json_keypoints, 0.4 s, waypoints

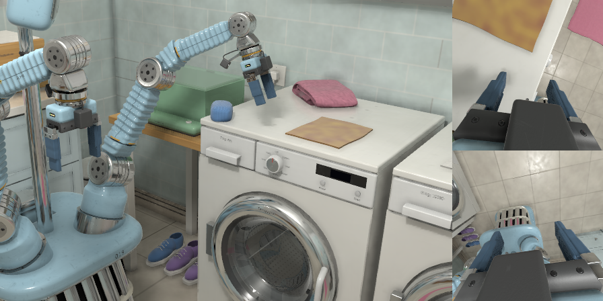R 425 -202 92, 0 0 -100, 0 -100 0, 94. L 486 443 101, 37 7 -92, 19 -98 0, 74. Camera 1328 -876 545, -56 75 -37, 80 61 3
{"right": {"points": [424.6, -202.2, 212.4, 424.6, -145.3, 92.4, 424.6, -259.3, 92.4]}, "left": {"points": [441.0, 434.8, 212.2, 494.8, 396.8, 101.4, 477.2, 489.3, 101.1]}}

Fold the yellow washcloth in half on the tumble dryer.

{"right": {"points": [424.7, -201.6, 212.6, 424.7, -144.7, 92.6, 424.7, -258.7, 92.6]}, "left": {"points": [449.5, 521.9, 206.6, 522.6, 495.2, 104.5, 498.3, 583.0, 104.8]}}
